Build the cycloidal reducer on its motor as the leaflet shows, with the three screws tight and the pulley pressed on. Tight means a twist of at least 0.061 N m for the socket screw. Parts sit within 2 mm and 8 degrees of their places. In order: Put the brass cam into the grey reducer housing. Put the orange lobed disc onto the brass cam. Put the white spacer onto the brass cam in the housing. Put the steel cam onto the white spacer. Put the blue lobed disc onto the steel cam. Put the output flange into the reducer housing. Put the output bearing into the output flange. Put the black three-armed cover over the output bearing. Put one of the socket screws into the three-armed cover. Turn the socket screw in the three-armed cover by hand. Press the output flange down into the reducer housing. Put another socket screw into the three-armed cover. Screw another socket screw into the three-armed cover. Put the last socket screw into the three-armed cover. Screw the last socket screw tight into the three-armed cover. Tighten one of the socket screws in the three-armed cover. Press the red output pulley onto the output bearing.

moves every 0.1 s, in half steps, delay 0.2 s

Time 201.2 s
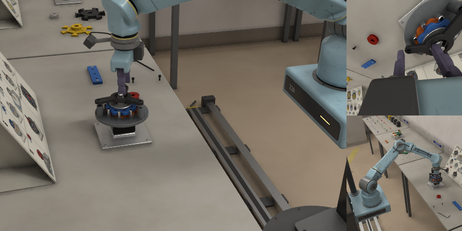C529 R476657569501600503490503401052e549578546

R498500494498500500500
R498502494496500502500
hold
hold
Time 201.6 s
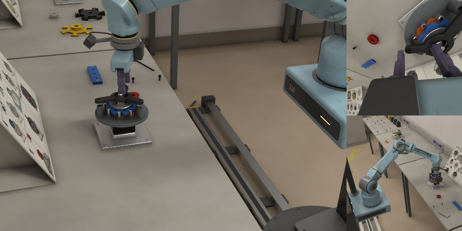C529 R476657569501600502490502401052e549578547

hold
hold
R498502494498488500500
R499502492498464500500
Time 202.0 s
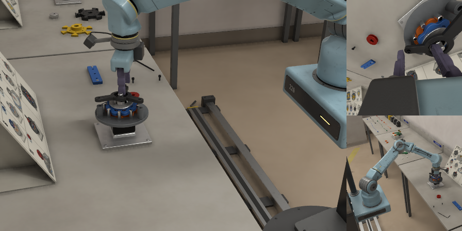C529 R476657569500600501490501401052e549577547

R499502492498446500500
R500500500500518500500
hold
R502500498
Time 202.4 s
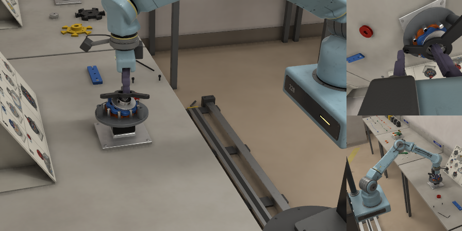C529 R475657568500600500511500401053e549575549

hold
R500500498500500500500
R500500498500502500519
R500500500500506500500
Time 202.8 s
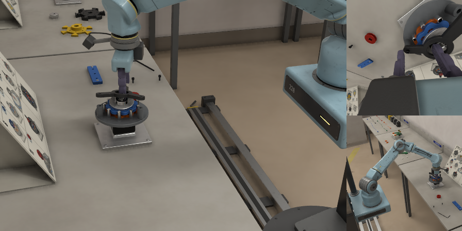C529 R475657568500600501494501400053e549577547

R500500500500508500500
R498500494498508500500
R499502486498508500500
R497502482496508502500
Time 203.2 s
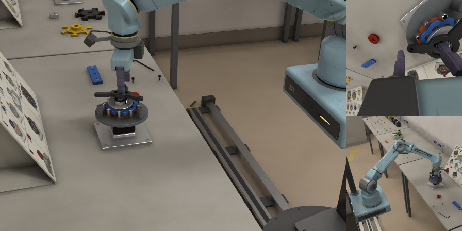C529 R476656571501600502489502401067e549577547

R497502482496508502500
R497500482496508502500
R497500482496508502500
R497500482496508502500
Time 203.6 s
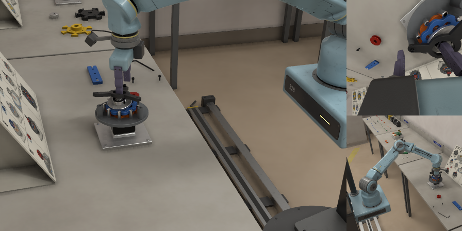C529 R476656571501600502483503401067e549578547

hold
hold
R498502498500500500500
hold
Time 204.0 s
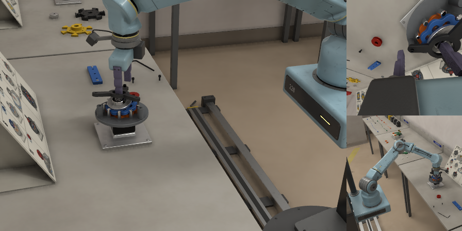C529 R476656571501600503480503402067e549578546

R499502492
hold
hold
hold
hold
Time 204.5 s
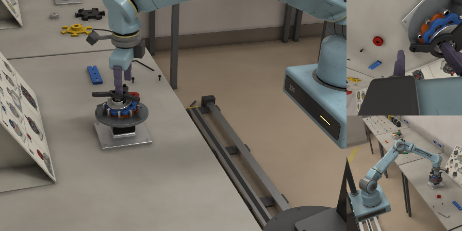C529 R476656571502600503481504402069e549578546

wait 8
R499500490
hold
hold
hold
R499502488496500502500
hold
R499500488494500502500
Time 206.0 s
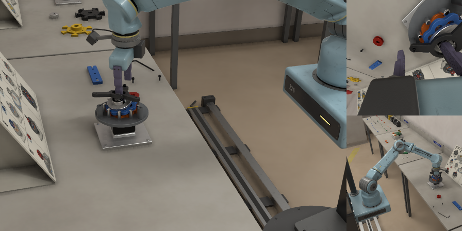C529 R476656571501600503480504402069e549578546

hold
hold
hold
R497500486494486502500
R495500480494462502500
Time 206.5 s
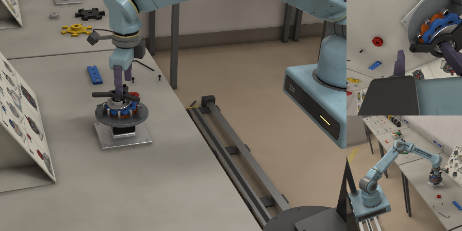C529 R476656571501600502480503402069e549578546

R496498474496444502500
R504502500500518500500
hold
hold
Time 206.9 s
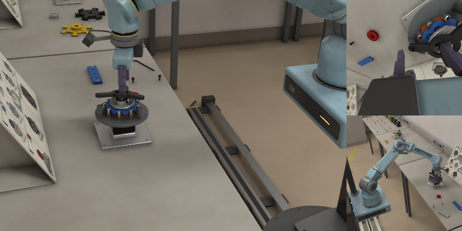C529 R475656571499600502502502400067e549576549

hold
hold
R501500492498502500500
R501500492498506500500
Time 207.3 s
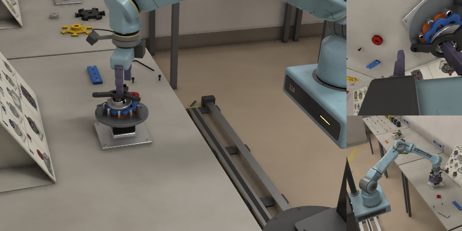C529 R476656572500600503484503401070e549577547

R499500492498508500500
R498502494498508500500
R498502494498508500500
R496500494498508500500
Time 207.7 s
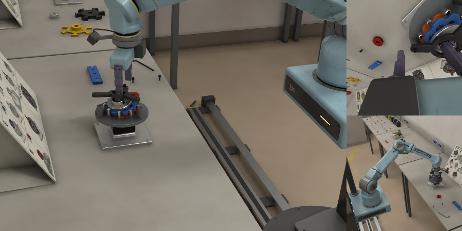C529 R476656572501600503480503402070e549578547

R496500494500510502500
R496502494500510502500
R496502494498510502500
hold
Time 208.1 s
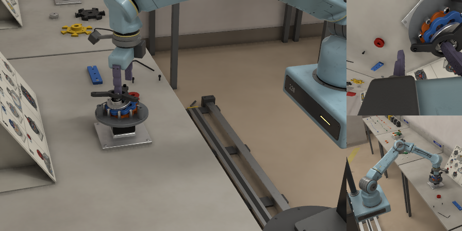C529 R477656572501600503474503403070e549578546

R494502496500504500500
hold
hold
R498502500500500500500
